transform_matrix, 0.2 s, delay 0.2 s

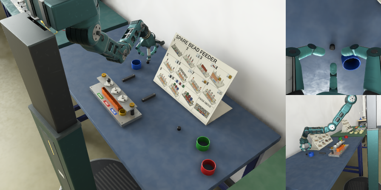R 595 212 50, 0 0 -100, -99 10 0, 43, tips 0 -30 136, 26 15 137, -26 15 136. Base. Camera -379 -830 1078, 48 54 -69, 74 -68 -1
matrix: -0.101 -0.995 -0.003 0.595 -0.995 0.101 0.000 0.212 0.001 0.003 -1.000 0.050; gripper: 0.043; thumb: 0.000 -0.030 0.136; index: 0.026 0.015 0.137; middle: -0.026 0.015 0.136
base: 0.000 0.000 0.000

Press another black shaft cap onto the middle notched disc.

matrix: -0.101 -0.995 -0.004 0.596 -0.995 0.101 0.000 0.213 0.001 0.003 -1.000 0.029; gripper: 0.035; thumb: 0.000 -0.024 0.136; index: 0.022 0.012 0.137; middle: -0.022 0.013 0.136
